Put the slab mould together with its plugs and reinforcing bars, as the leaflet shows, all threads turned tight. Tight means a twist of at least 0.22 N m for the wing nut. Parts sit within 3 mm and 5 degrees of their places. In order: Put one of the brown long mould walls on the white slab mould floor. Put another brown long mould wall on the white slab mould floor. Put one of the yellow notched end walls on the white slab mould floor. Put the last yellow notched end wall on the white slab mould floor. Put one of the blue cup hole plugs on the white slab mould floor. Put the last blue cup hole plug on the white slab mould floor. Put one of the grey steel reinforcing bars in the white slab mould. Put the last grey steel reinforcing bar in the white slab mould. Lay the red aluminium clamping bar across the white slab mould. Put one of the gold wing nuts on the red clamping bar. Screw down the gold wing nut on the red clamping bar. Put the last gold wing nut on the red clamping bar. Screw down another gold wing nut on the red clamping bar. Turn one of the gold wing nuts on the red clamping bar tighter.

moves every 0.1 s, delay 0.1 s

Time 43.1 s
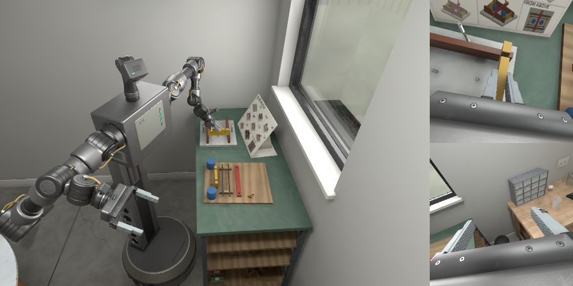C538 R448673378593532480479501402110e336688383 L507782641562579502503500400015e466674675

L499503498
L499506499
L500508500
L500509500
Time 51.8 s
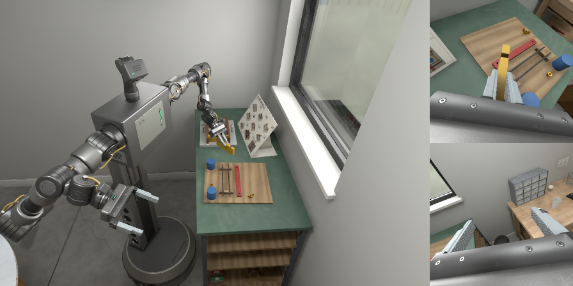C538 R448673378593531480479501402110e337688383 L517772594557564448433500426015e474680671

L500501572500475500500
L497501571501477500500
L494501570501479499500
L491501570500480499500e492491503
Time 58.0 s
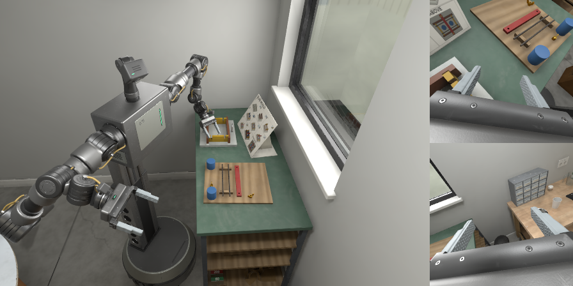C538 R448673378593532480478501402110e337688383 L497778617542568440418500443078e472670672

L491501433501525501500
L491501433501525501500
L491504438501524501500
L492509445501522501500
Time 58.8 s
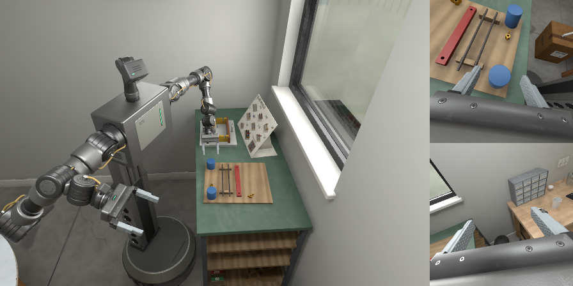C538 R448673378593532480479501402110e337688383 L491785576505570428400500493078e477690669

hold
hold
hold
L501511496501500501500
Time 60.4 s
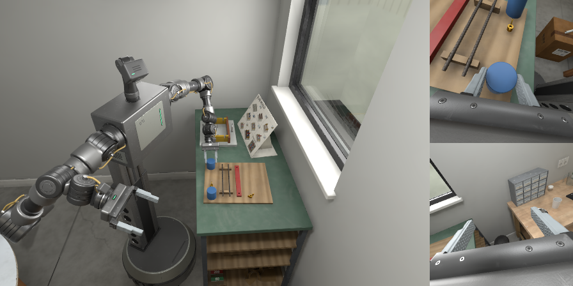C538 R448673378593532480479501402110e337688383 L491797572505570429400499493054e479704665

L500500500500500500490
L500500500500500500490
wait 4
L500488500
L500474500
L501457501
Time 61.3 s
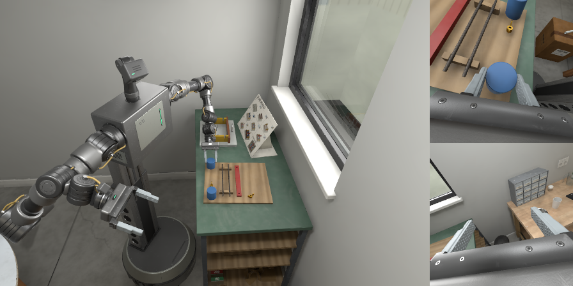C538 R448673378593532480479501402110e337688383 L491795572505570429400499493054e479703665

L501448504500499500500
L504450520500493500500
L507460539500485500500
L510475556499479500500
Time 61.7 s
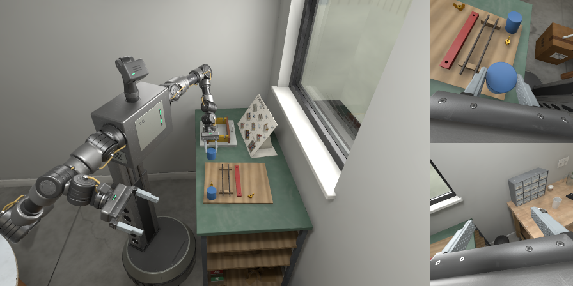C538 R448673378593532480479501402110e337688383 L492776577509571430401499487054e477687669

L511488564499476500500e483453506
L512497569500475499500
L513500569500475499500
L512501569501475500500
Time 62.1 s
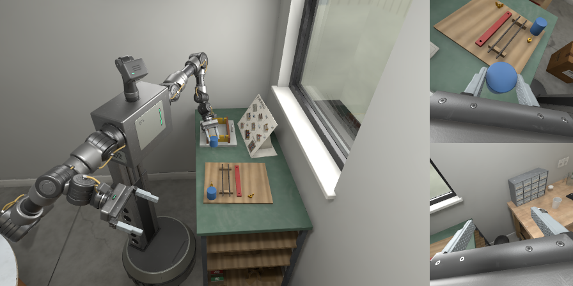C538 R448672378593531480479501402110e336688383 L497771602531570436410499456054e471666672

L511501568501475500500
L511500569501474499500
L511501570500474499500
L510504571500474499500
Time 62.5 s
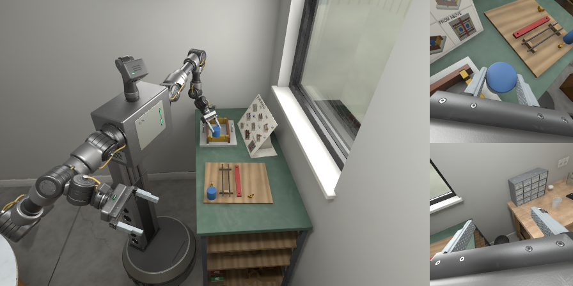C538 R448673378593532480479501402110e336688383 L502771629551570451430500428054e469661672

L509511567500476500500
L507525550501482500500
L505538530501489500500
L502540512
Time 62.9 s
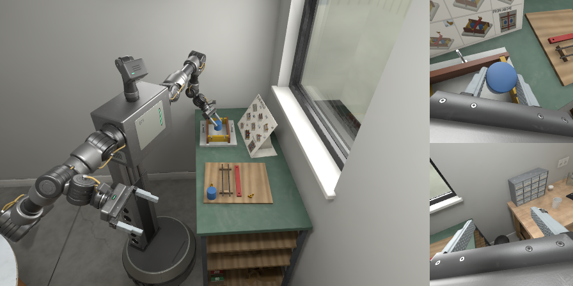C538 R448673378593531480479501402110e336688384 L505777652563570467453500412054e468665673

L501532503500498500500
L500519500
hold
hold
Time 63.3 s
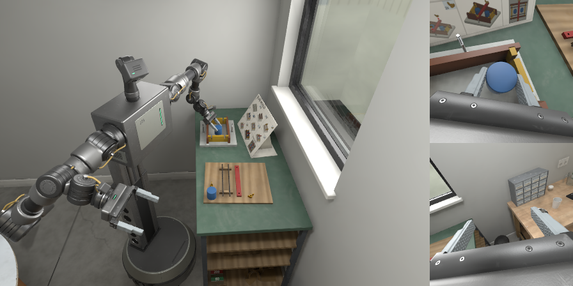C538 R448673378593532480479501402110e336688383 L505788654564570469456500410054e471679673

hold
hold
L500502499
L499505499
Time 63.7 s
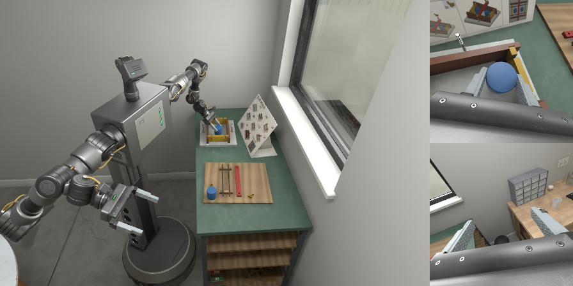C538 R448673378593532480479501402110e336688383 L505788654564570469456500410054e471679673

L499508499
L499509499
L499509499
L499510500
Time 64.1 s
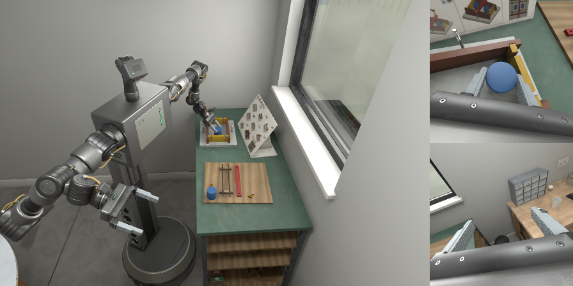C538 R448673378593532480479501402110e336688383 L505792654564570469456500410054e471683673

L500511500
L500511500
L500507500
hold
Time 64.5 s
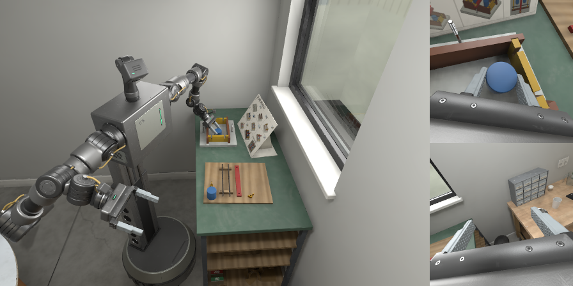C538 R448673378593532480479501402110e336688383 L505795654564570468456500410054e471687672

L500501500500500501500
hold
hold
L500501499500500500500
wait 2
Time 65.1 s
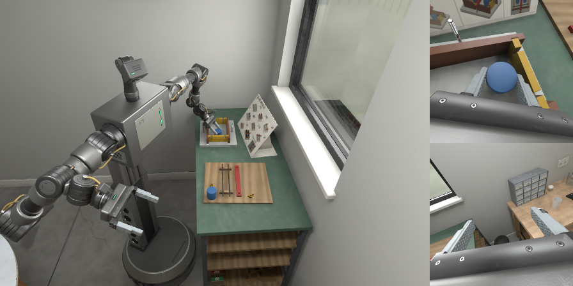C538 R448673378593531480479501402110e336688384 L505795654564570468456500410054e471687672

L500501499500500500512
hold
hold
hold
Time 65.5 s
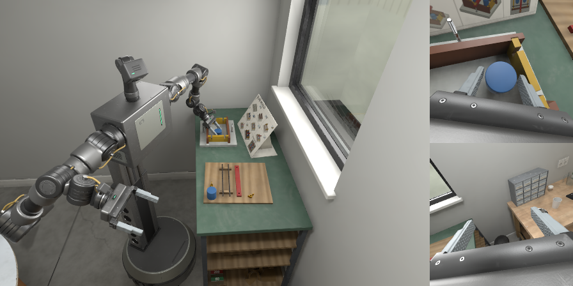C538 R448673378593532480479501402110e336688384 L505796653564570468456500410066e471687672

L500493501
L500481501
L500468494500502500512
L500458482500506500500
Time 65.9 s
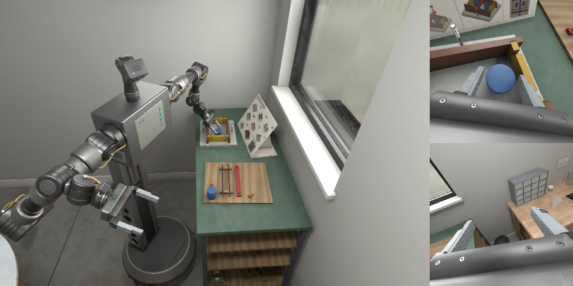C538 R448673378593531480479501402110e336688383 L505789653564570468455500411067e471680673

L501461464500512500500
L502474445500519500500
L503489433500524500500
L504497429500525500500
